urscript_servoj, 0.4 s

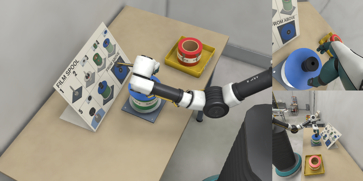R joints 43 -6 72 -46 -113 80, 538 -285 196, 0 0 -100, -7 -100 0, 87, tips 13 -3 124, 24 100 125, 7 99 124, -10 40 62, -22 40 56. Torso joints 447. Base. Camera 424 576 1251, 11 -60 -80, -99 -14 -3
servoj([0.7426, -0.1134, 1.2545, -0.7991, -1.9677, 1.3890])
rq_move(23)
set_thumb([0.013, -0.003, 0.124])
set_index([0.024, 0.100, 0.125])
set_middle([0.007, 0.099, 0.124])
set_ring([-0.010, 0.040, 0.062])
set_little([-0.022, 0.040, 0.056])
set_torso([0.447])
set_base([0.000, 0.000, 0.0000])

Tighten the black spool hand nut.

servoj([0.6724, -0.1627, 1.5840, -0.8340, -1.9505, 0.9221])
rq_move(29)
set_thumb([0.014, -0.003, 0.125])
set_index([0.024, 0.097, 0.125])
set_middle([0.007, 0.098, 0.126])
set_ring([-0.010, 0.040, 0.065])
set_little([-0.022, 0.040, 0.058])
set_base([0.000, 0.000, -0.0002])
